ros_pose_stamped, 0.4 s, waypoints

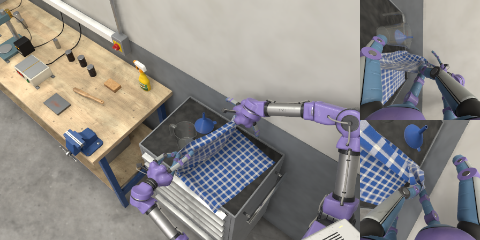R 610 -555 241, 33 -35 -87, -32 -92 25, 0, tips 0 -9 181, 115 0 177, 1 7 182, -115 0 177. L 754 -184 240, 5 -98 -16, 69 -8 72, 0, tips 0 7 180, 115 0 177, -11 -2 180, -116 0 177. Camera 166 390 1640, 40 -43 -81, -80 -60 -7
right_pose: {position: {x: 0.6103, y: -0.5550, z: 0.2413}, orientation: {x: 0.959, y: -0.133, z: 0.195, w: 0.157}}
right_gripper: {position: 0.0000}
right_thumb: {thumb_x: 0.0000, thumb_y: -0.0087, thumb_z: 0.1812}
right_index: {index_x: 0.1152, index_y: 0.0001, index_z: 0.1775}
right_middle: {middle_x: 0.0015, middle_y: 0.0068, middle_z: 0.1823}
right_ring: {ring_x: -0.1153, ring_y: 0.0001, ring_z: 0.1774}
left_pose: {position: {x: 0.7540, y: -0.1837, z: 0.2395}, orientation: {x: 0.701, y: 0.302, z: -0.223, w: 0.607}}
left_gripper: {position: 0.0000}
left_thumb: {thumb_x: 0.0000, thumb_y: 0.0068, thumb_z: 0.1799}
left_index: {index_x: 0.1153, index_y: 0.0001, index_z: 0.1769}
left_middle: {middle_x: -0.0112, middle_y: -0.0022, middle_z: 0.1798}
left_ring: {ring_x: -0.1157, ring_y: 0.0000, ring_z: 0.1771}

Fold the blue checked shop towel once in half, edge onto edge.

right_pose: {position: {x: 0.6094, y: -0.5545, z: 0.2404}, orientation: {x: 0.959, y: -0.133, z: 0.196, w: 0.157}}
right_thumb: {thumb_x: 0.0000, thumb_y: 0.0096, thumb_z: 0.1704}
right_index: {index_x: 0.1159, index_y: 0.0001, index_z: 0.1769}
right_middle: {middle_x: -0.0004, middle_y: -0.0184, middle_z: 0.1682}
right_ring: {ring_x: -0.1158, ring_y: 0.0001, ring_z: 0.1773}
left_pose: {position: {x: 0.7526, y: -0.1842, z: 0.2386}, orientation: {x: 0.701, y: 0.302, z: -0.223, w: 0.607}}
left_gripper: {position: 0.0003}
left_thumb: {thumb_x: 0.0000, thumb_y: -0.0090, thumb_z: 0.1701}
left_index: {index_x: 0.1154, index_y: 0.0001, index_z: 0.1769}
left_middle: {middle_x: 0.0003, middle_y: 0.0184, middle_z: 0.1675}
left_ring: {ring_x: -0.1157, ring_y: 0.0000, ring_z: 0.1772}
